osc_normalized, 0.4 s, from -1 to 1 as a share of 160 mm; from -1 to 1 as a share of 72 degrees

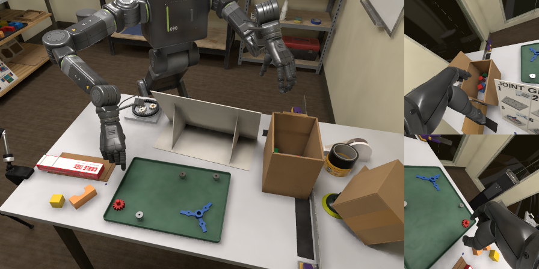R 553 -451 155, 0 0 -100, 97 -23 0, 29, tips 15 17 124, 15 77 126, 7 44 74, -10 41 66, -21 39 59. L 618 87 353, 0 0 -100, -100 0 0, 96, tips 15 12 123, 21 -106 124, 4 -106 125, -13 -107 122, -28 -104 102. Base. Camera 1244 -534 871, -64 36 -67, 47 88 2

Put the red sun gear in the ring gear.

[0.013, -0.011, -0.015, 0.000, 0.000, 0.000, 0.40, 0.000, 0.000, 0.000, 0.000, 0.000, 0.000, 0.000, 0.000, 0.000, 0.000, 0.000, 0.000, 0.000, 0.000, 0.000, 0.018, -0.016, -0.010, 0.000, 0.000, 0.000, -1.00, 0.000, 0.000, 0.000, 0.000, 0.000, 0.000, 0.000, 0.000, 0.000, 0.000, 0.000, 0.000, 0.000, 0.000, 0.000, -0.001, 0.000, 0.000]
